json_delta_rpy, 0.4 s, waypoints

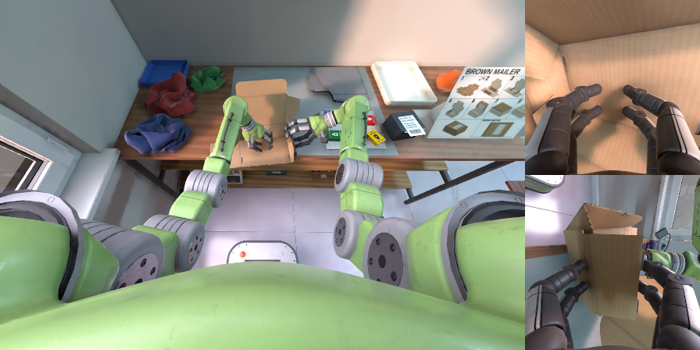R 574 -125 101, -8 83 -56, -5 56 83, 71, tips 19 -46 147, 18 41 147, -18 40 146, -18 -47 147. L 586 -9 25, 1 -42 -91, -1 91 -42, 29, tips 18 22 146, 18 -23 147, -18 -23 147, -18 23 146. Base. Head 0 64. Camera 94 -1 724, 44 0 -90, 0 -100 0

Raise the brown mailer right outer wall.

{"right": {"position": {"x": 0.0, "y": 12.0, "z": 2.0}, "rotation": {"roll": 0.1, "pitch": 0.1, "yaw": 0.0}, "thumb": {"thumb_x": 0.0, "thumb_y": 2.3, "thumb_z": 0.0}, "index": {"index_x": 0.0, "index_y": 1.5, "index_z": 0.0}, "middle": {"middle_x": 0.0, "middle_y": 2.0, "middle_z": 0.0}, "ring": {"ring_x": 0.0, "ring_y": 0.9, "ring_z": -0.1}}, "left": {"position": {"x": -2.7, "y": 0.3, "z": -9.5}, "rotation": {"roll": -0.1, "pitch": 0.1, "yaw": 0.1}, "grip": 0.32, "thumb": {"thumb_x": -0.9, "thumb_y": 12.1, "thumb_z": 3.1}, "index": {"index_x": 0.0, "index_y": -0.1, "index_z": -0.1}, "middle": {"middle_x": 0.0, "middle_y": -0.3, "middle_z": -0.1}, "ring": {"ring_x": 0.0, "ring_y": 2.4, "ring_z": 0.4}}, "base": {"forward": -0.3, "left": 0.0, "turn_left": 0.0}}
